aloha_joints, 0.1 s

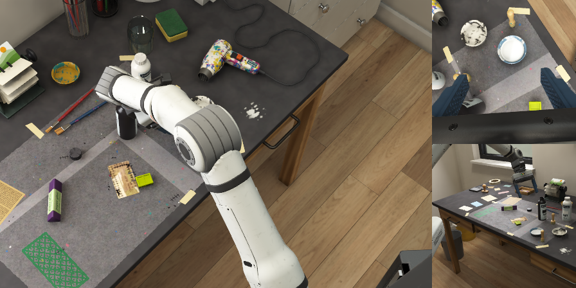R joints 57 44 84 -37 61 -54, 293 -578 974, -47 -25 -85, -34 94 -10, 90. Torso joints 530. Camera 326 415 2415, -9 -53 -84, -100 7 6
[0.997, 0.769, 1.463, -0.651, 1.059, -0.945, 0.82, 0.530]

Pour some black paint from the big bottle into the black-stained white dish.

[0.904, 0.892, 1.291, -0.741, 1.176, -0.925, 0.82, 0.530]
